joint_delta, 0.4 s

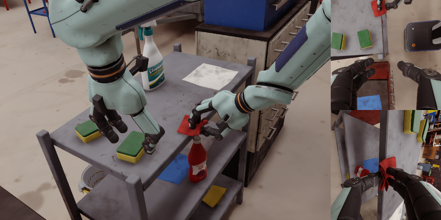R joints -74 61 -53 133 11 -28 45, 588 -28 916, 74 0 -67, 67 0 74, 6, tips 0 -18 177, 15 10 179, -15 11 179. L joints 0 16 -2 97 -28 73 -20, 571 274 1092, 8 -21 -97, -100 0 -8, 60, tips 0 42 176, 15 -41 178, -15 -40 178. Torso joints 509. Camera 217 606 1478, 51 -65 -56, -82 -57 -8

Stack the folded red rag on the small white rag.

R483457471472466597462494t500507498i500493497m500493498 L500500500500500500500501t500499500i500500500m500501500
